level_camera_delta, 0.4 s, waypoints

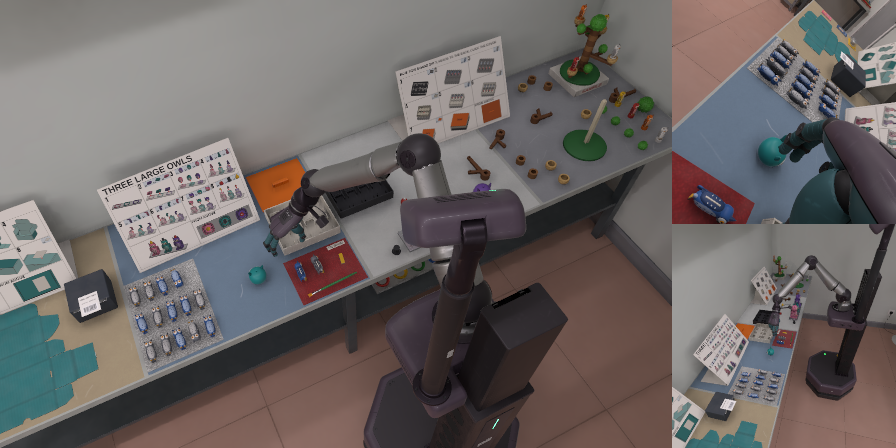R -207 1384 923, 0 100 1, -90 1 -44, 75, tips 15 2 124, 23 92 125, 7 92 125, -10 40 66, -22 39 60. Base. Camera 1526, -4 81 58, 100 5 0

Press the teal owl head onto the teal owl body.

R399553472498470500500t500500500i500500500m500501500r500500499l500500500 B500500500
